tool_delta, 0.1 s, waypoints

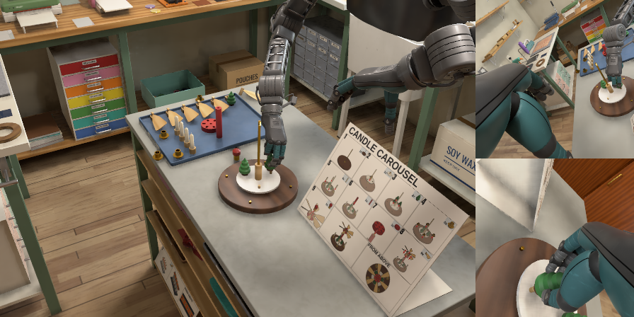R 98 866 1200, -20 97 -10, 23 -6 -97, 21, tips 15 28 124, 23 63 125, 6 65 125, -10 43 56. L 249 495 839, -14 98 11, 77 18 -61, 96, tips 15 12 123, 21 -106 124, 4 -106 125, -13 -107 122. Base. Camera 956, 0 58 81, 100 1 0

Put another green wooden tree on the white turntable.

R501499502499502500486t500511497i499496499m500493497r500500500 L500500500 B499500500
